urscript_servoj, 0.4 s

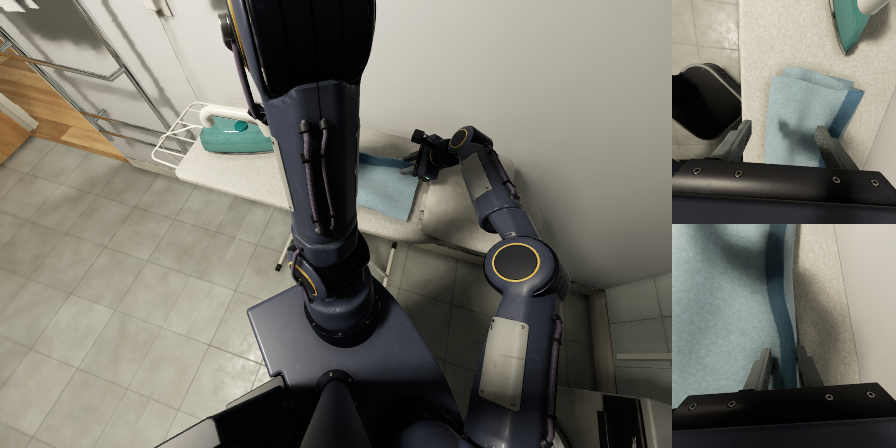R joints -43 97 30 25 -16 57 -91, 421 418 935, -17 55 -82, 67 67 31, 30. L joints 109 -10 30 123 8 41 52, 144 505 1035, 9 8 -99, 70 70 12, 80. Torso joints 588. Camera 1 58 1583, 20 39 -90, 89 -46 0
servoj([-0.7474, 1.6951, 0.5223, 0.4370, -0.2711, 0.9898, -1.5888]) # right
rq_move(185) # right
servoj([1.8995, -0.1719, 0.5278, 2.1388, 0.1331, 0.7159, 0.9027]) # left
rq_move(70) # left
set_torso([0.588])

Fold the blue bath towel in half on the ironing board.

servoj([-0.7505, 1.6984, 0.5226, 0.4299, -0.2712, 0.9992, -1.5941]) # right
rq_move(72) # right
servoj([1.8995, -0.1719, 0.5267, 2.1368, 0.1334, 0.7179, 0.9018]) # left
